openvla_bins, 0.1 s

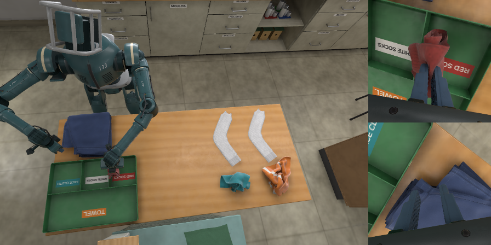R -701 145 1140, -8 39 92, -80 -57 17, 30. L -399 250 1136, -29 38 88, 95 0 31, 7. Base. Camera 1323, 8 -38 -92

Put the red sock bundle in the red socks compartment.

128 128 128 128 128 128 70 127 132 135 128 128 128 15 128 128 128
